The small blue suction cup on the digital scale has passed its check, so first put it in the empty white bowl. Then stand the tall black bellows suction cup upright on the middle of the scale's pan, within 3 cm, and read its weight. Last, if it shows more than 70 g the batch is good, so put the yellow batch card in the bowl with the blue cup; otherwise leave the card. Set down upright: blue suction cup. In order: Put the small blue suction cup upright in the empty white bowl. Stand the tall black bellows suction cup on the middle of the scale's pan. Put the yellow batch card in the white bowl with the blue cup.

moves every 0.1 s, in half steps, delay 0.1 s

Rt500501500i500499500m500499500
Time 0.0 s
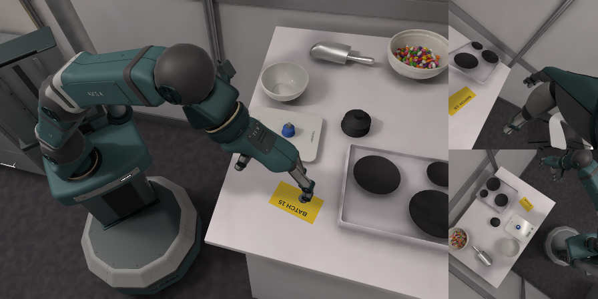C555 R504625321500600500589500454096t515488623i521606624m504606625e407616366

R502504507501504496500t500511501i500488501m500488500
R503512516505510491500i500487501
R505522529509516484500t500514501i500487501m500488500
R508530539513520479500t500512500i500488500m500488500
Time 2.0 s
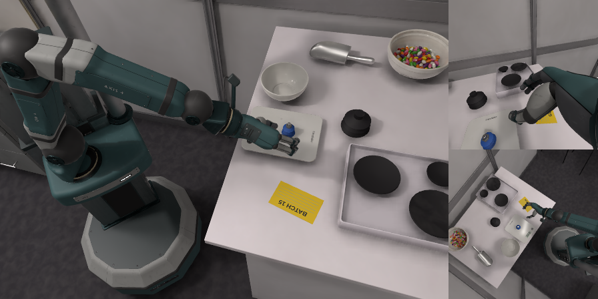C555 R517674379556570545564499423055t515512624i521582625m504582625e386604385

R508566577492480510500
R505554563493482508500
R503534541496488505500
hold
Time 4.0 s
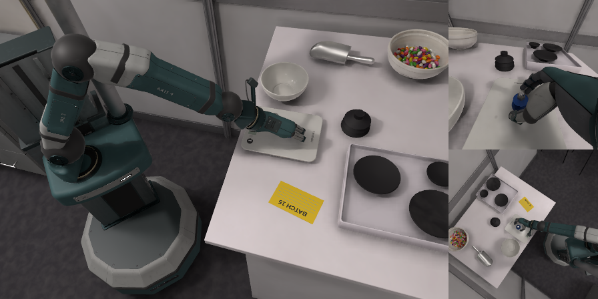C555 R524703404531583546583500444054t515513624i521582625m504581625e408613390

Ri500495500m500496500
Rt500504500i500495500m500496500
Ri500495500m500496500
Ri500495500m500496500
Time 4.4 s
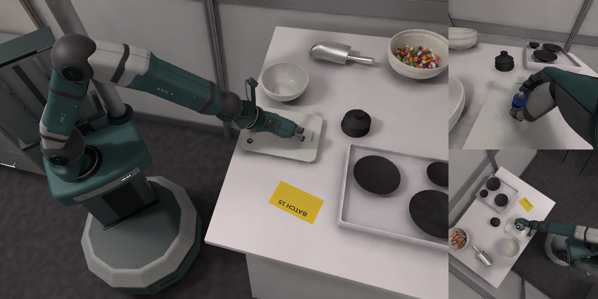C555 R524703404531583546583500444041t516519624i521575625m504576625e408613390

Rt500503500i500496500m500496500
Ri500496500m500496500
Rt500503500i500496500m500496500
Rt499503500i500496500m500496500
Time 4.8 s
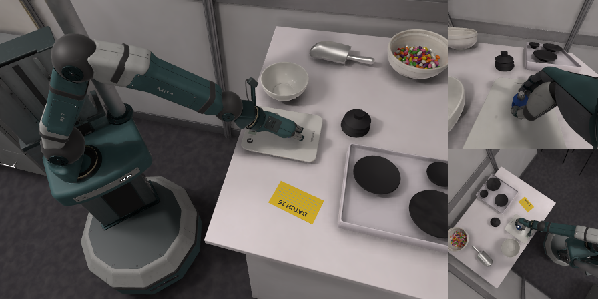C555 R524703404531583546583500444033t516522624i521570625m504571625e408613390

Ri500496500m500496500
Rt500503500i500496500m500496500
Rt500498500i500496500m500501500
Rt500500501i500499500m499500500
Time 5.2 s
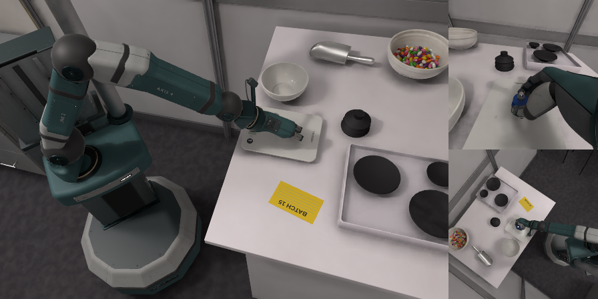C555 R524703404531583546583500444029t515523624i521566625m504568625e408613390

Rt500505499i500498499m500499499
Rt501511498i500496498m500496499
Rt500509498i500496499m501497499
Rt500506499i500497500
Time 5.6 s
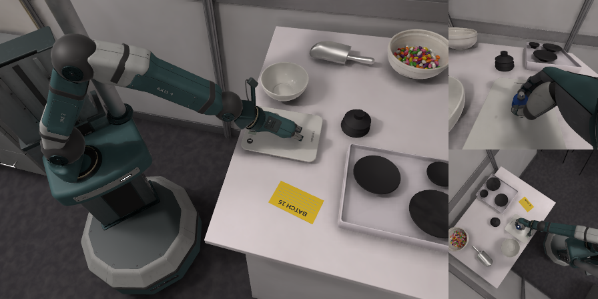C555 R524703404531583546583500444027t516525624i521565625m504568625e408613390

Rt500506499
Rt500507499i500496499
R500498500t500508498i500495498m500496499
hold
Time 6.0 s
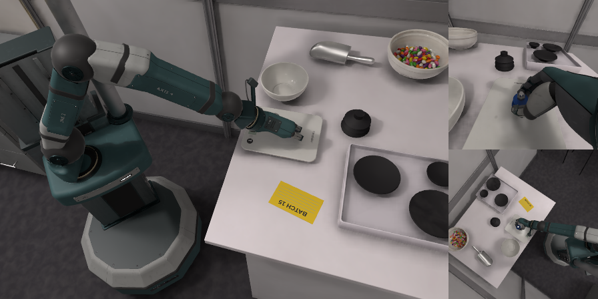C555 R524703404531583546583500444026t515525624i521564625m504568625e408613390

R500488500t501509498
R500474500
R498464499
R498462499t501510498i499495499m500496499
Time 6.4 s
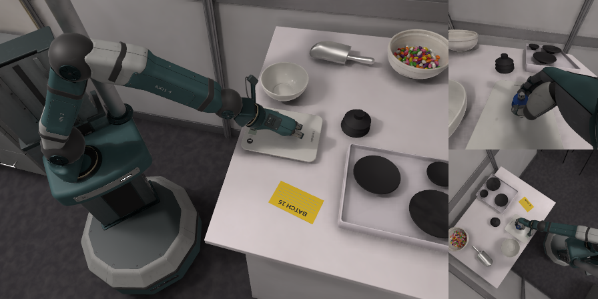C555 R524700404531583546583500444026t515525624i522564625m504568625e407612390

R500472500
R500486500
Rm500495499
hold
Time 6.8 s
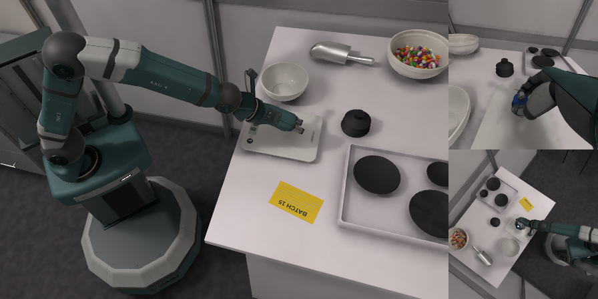C555 R524695404531583546583500444026t516525624i521564625m504568625e404611390

Rt501511498i500494499
R499492508503500499500
R499478521505500497500
R497462541506498494500
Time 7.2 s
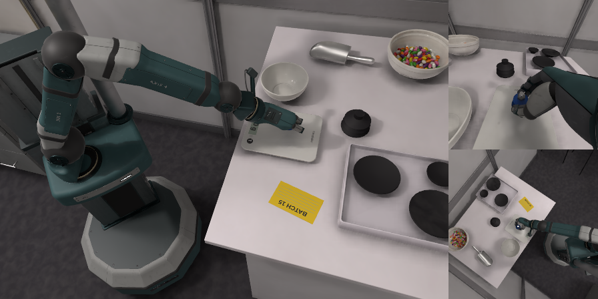C555 R524694405532582547583500444026t516525624i521564625m504568625e404611390

R496452558509496492500
R497454573511494493500
R497464585508492496500
R499478592505488497500
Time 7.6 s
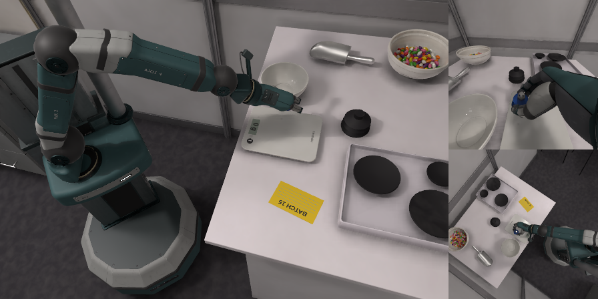C555 R523685417534578553584500446026t516525624i521564625m504568625e400609392

R498492596503484499500
R498508596497482501500
R499518592495480503500
R499524580492482504500
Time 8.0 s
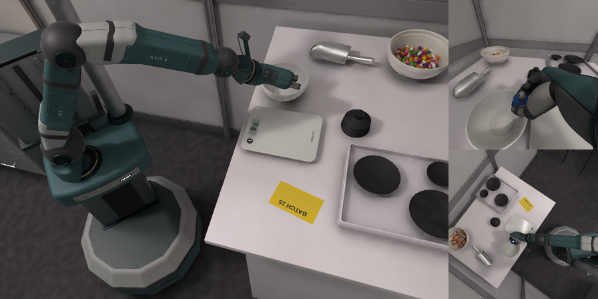C555 R523684437527578556590500456026t516525624i521564625m504568625e402610397

R498524563492484504500
R499516540495490503500
R499510516
hold
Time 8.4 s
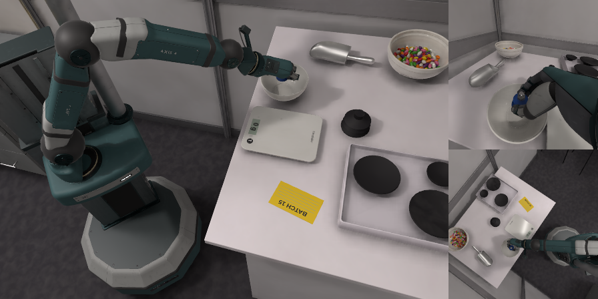C555 R523689447520581555594500465026t516525624i521564625m504568625e406613401

hold
R499502502
R501518504498498499500
R503538505
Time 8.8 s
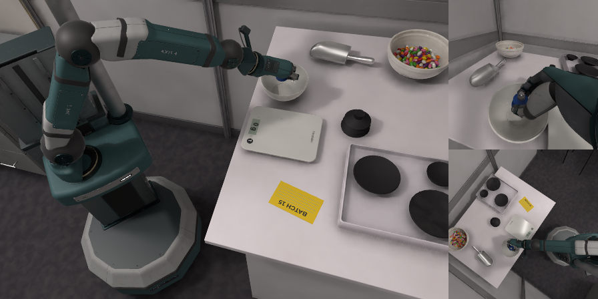C555 R523689448520581555594500465026t516525624i521564625m504568625e406613402

R502556507497496501500
R503564509497496501500
R502554507497496501500
R501538504
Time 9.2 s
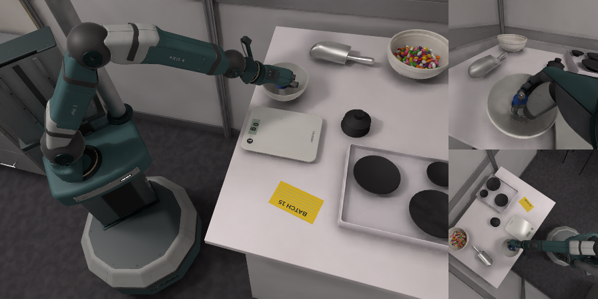C555 R523701449518582554595500467026t516525624i521564625m504568625e411616403

R501524503498498499500
R499516502
R500508500
hold
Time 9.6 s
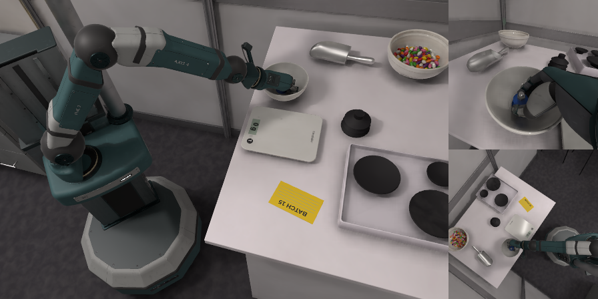C555 R523706450518583553595500469026t516525624i521564625m504568625e414619405

hold
hold
Rt500506499i500497499m500497499
Rt499500500i500499500m500500501
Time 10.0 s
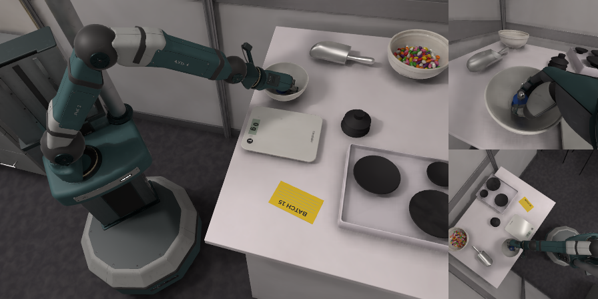C555 R523706450518583553595500468025t516525624i521564625m504568625e414619405

Rt500498500i500502500m500502500
Rt500496500i500504500m500505500
Rt500492500i500512500m500509499
Rt499491500m500507500
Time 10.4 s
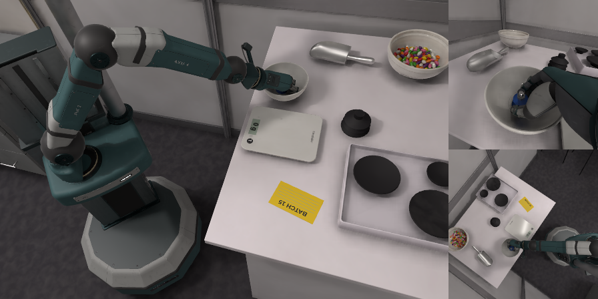C555 R523706450518583553595500468032t516522624i521567625m504571625e414619405

Rt499496500i500507500m500504500
hold
R501488498t499501500
R497466495502502501500
